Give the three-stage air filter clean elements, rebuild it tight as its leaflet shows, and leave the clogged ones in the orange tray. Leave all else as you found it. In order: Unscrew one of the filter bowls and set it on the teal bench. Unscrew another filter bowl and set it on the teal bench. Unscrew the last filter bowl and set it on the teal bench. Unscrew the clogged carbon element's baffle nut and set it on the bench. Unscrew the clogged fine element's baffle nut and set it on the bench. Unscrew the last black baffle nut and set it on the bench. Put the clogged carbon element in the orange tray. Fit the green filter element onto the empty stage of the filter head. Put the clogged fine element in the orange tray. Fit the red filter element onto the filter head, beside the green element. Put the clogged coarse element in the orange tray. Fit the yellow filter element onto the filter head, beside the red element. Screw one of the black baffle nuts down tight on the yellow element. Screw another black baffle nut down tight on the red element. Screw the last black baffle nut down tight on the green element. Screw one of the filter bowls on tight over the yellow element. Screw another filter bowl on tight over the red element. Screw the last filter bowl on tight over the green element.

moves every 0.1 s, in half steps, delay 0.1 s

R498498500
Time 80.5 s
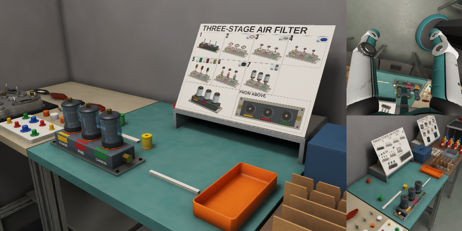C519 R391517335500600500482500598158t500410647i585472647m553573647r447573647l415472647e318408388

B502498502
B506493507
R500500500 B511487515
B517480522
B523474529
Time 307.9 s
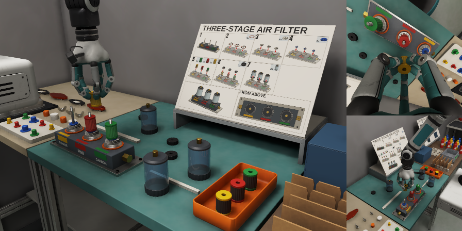C519 R433555462501600500458501591024t500480646i519494646m512516646r488516646l481494646e412410407

R418488509
R445508507
R474518504
R494518501
R500510498
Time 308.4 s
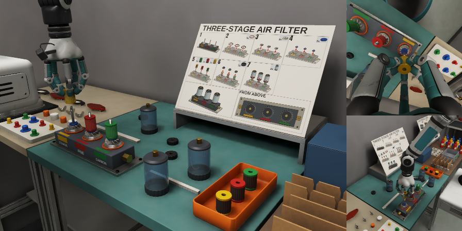C519 R417554464501600500458501591024t500480646i519494646m512516646r488516646l481494646e405409406

hold
hold
R501502496
R501504496
R500506498
R499508498
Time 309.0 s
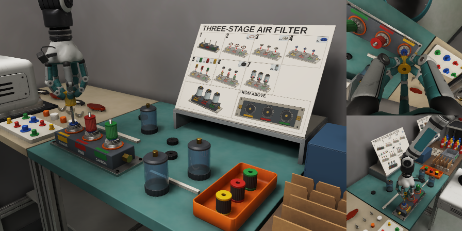C519 R417556464500600500458500591024t500480646i519494646m512516646r488516646l481494646e405409407

R499508498
R501506496
hold
hold
hold
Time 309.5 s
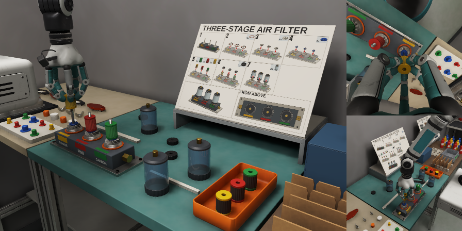C519 R417558464500600500458500591024t500480646i519494646m512516646r488516646l481494646e406410409

R500512498t500510495m490485490r508488493
R500528498
R500538498
R500542498
R501534496
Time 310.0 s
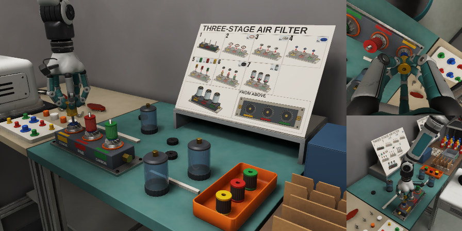C519 R417565464500600500458500591024t500480646i519494646m512516646r488516646l481494646e407412414

R501524496
R500514498
R499508498
hold
hold
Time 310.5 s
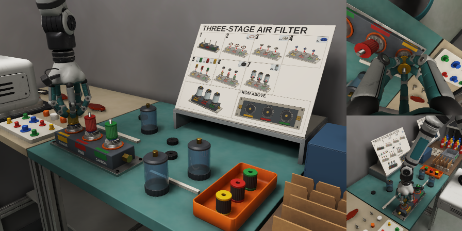C519 R417570464500600500458500591024t500480646i519494646m512516646r488516646l481494646e408416420

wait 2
R500500498500502500500t500507497i489503495m493490494r506492495l512504494
R500500498500504500500t500502499i497501499m498497499r502498499l504501499
R501500496500506500500t500499500i501500500m500501500r500501500l499500500
R501500496500506500500r499500500
Rt500499500m500500499r499500500
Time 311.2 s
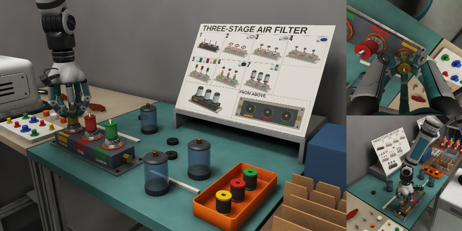C519 R417570464500600500460500592026t500479646i520493646m512517647r488517646l480493647e408416420

R500500498i501500500m500500499r499500500l499500500
Rt500497500i503499500m502502500r498503500l497499500
Rt500495499i505498499m503504500r497504499l496498499
Rt500497500i503499500r498503500
Rt500498500i503499500m502503500r499502500l497499500
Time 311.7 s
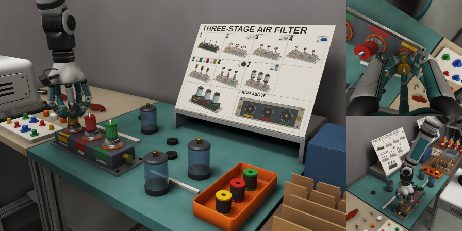C519 R417570464500600499461501592033t500475646i523492646m514519646r485519646l477492646e408416420

R500494498t500498501i503499501m502503501r499503501l497499501
R500476498t500494501i506498501m503505501r497505501l494499501
R502456499502498500500t500491500i508497500m505507500r495507500l491498500
R511442507502490500500t500492500i508498500m505507500r495507500l492498500
R525440523500478500500t500495500
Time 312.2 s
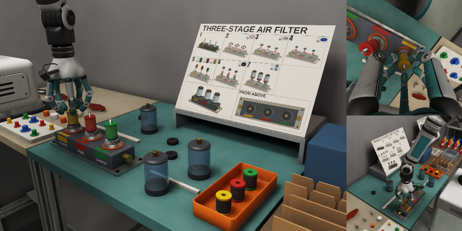C519 R417565464500600500461500592047t500468647i530490646m518525647r482525647l470490646e407413416

R547462553498468500500
R568488578498460500500
R581514592500458500500
R585528592500458500500
R583538592500458500500
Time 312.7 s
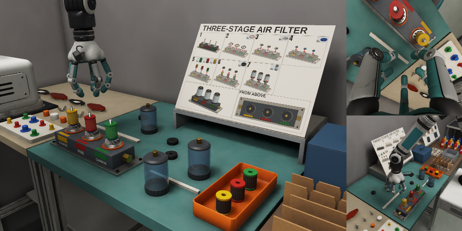C519 R431558481500600500435500576058t500463647i535489646m522530647r479530647l465489646e412416420

R581544592502458499500
R579550589502458499500
R578556585502458499500
R573564579502458499500
R563570571502458499500
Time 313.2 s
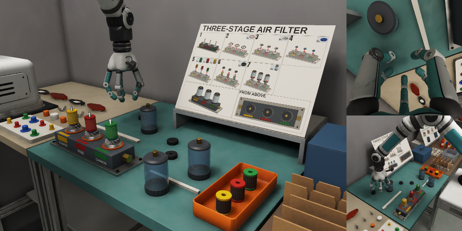C519 R453571507499600499410500544058t500463647i535489646m522530647r479530647l465489646e425437440

R542566547502464499500
R522554522502474499500
R507530506502486499500
hold
hold
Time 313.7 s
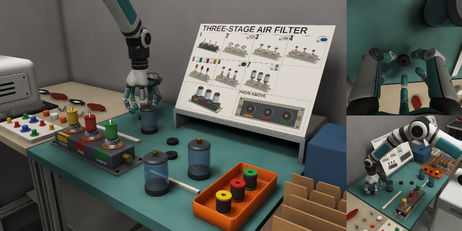C519 R463587518500600499401500516058t500463647i535489646m522530647r479530647l465489646e432456449

R500498498
R500500498t500502500i499500500m499498500r501498500l501500500
R500510498t500506500i495501500m497495500r503495500l505501500
R500522498t500509500i492502500m495493500r505493500l508502500
R500526498t500510500i490503500m494491500r506491500l510503500
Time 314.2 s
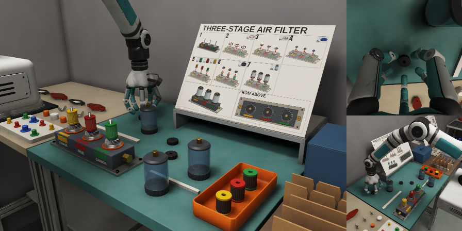C519 R463588519500600500401500516054t500466647i534489646m521528647r479528647l466489646e432457449

R500522498t500511500i489504500m493491500r507491500l511504500
R501514496t500506500i490503500m496495500r504495500l510503500
Rt500505500i495502500m496495500r504495500l505502500
Rt500503499i497501499m497496498r503496498l503501499
Rt500508496i490503495m493490494r507490494l509503495
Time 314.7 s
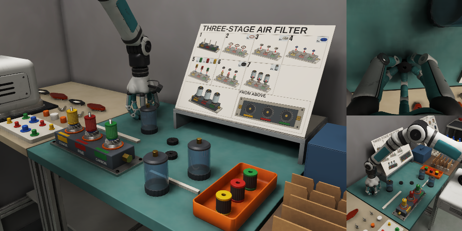C519 R463593519500600500401500517032t500477647i523493648m514520648r486520648l478493648e433460451

Rt500513493i484505491m489485490r511485490l516505491
Rt500514493i482506490m488484489r512484489l518506490
hold
Rt500513493i483506490r511484490
hold
